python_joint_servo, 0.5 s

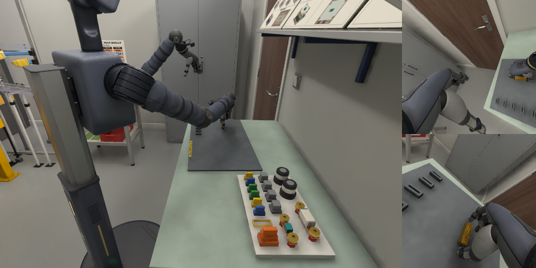R joints 54 7 -31 45 49 -62 -35, 708 -97 33, -1 -1 -100, 69 72 -1, 42, tips 15 8 124, 15 86 125, 6 44 74, -10 40 66, -21 39 60. L joints 71 10 -38 91 30 -111 41, 615 70 340, 0 0 -100, -100 0 0, 96, tips 15 12 123, 21 -106 124, 4 -106 125, -13 -107 122, -28 -104 102. Torso joints 790. Base. Camera -260 -824 572, 65 61 -45, 69 -73 0
right.servo_j([0.942, 0.127, -0.539, 0.786, 0.848, -1.079, -0.609])
right.gripper.move(0.042)
right.move_thumb(0.015, 0.008, 0.124)
right.move_index(0.015, 0.086, 0.125)
right.move_middle(0.006, 0.044, 0.074)
right.move_ring(-0.010, 0.040, 0.066)
right.move_little(-0.021, 0.039, 0.060)
left.servo_j([1.246, 0.179, -0.669, 1.581, 0.523, -1.940, 0.716])
left.gripper.move(0.096)
left.move_thumb(0.015, 0.012, 0.123)
left.move_index(0.021, -0.106, 0.124)
left.move_middle(0.004, -0.106, 0.125)
left.move_ring(-0.013, -0.107, 0.122)
left.move_little(-0.028, -0.104, 0.102)
torso.move(0.790)
base.move(0.000, 0.000, 0.000)

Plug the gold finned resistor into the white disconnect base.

right.servo_j([0.941, 0.125, -0.539, 0.780, 0.848, -1.073, -0.613])
right.gripper.move(0.033)
right.move_thumb(0.015, 0.015, 0.124)
right.move_index(0.015, 0.081, 0.125)
right.move_middle(0.006, 0.044, 0.073)
right.move_little(-0.021, 0.039, 0.059)
